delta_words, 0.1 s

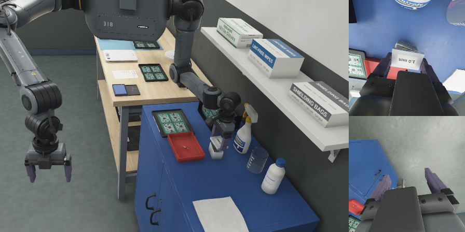R -291 732 651, 0 100 0, -99 0 -13, 94. L 305 819 1014, -1 100 0, 33 0 -94, 77. Base. Camera 900, 7 57 82, 99 -13 0

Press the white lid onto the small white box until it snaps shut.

R right 0 L down 14 away 4 cw 10 close 9 B500500500
